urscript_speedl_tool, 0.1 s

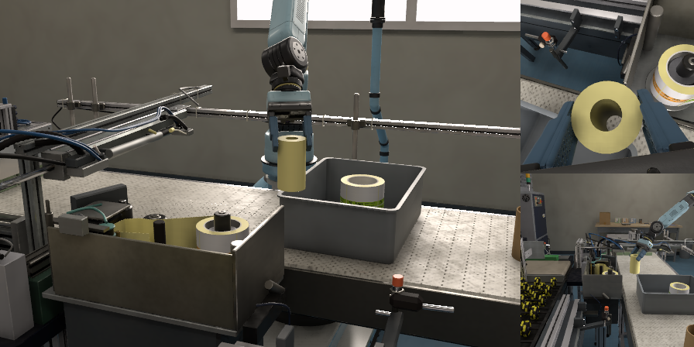R 65 320 1312, 5 75 -66, -100 0 -8, 62. Camera 580, 0 28 96, 100 1 0

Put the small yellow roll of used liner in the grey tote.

speedl(in_tool([-0.056, -0.227, -0.036, 0.19, 0.03, -0.27]), a=5)
rq_move(114)
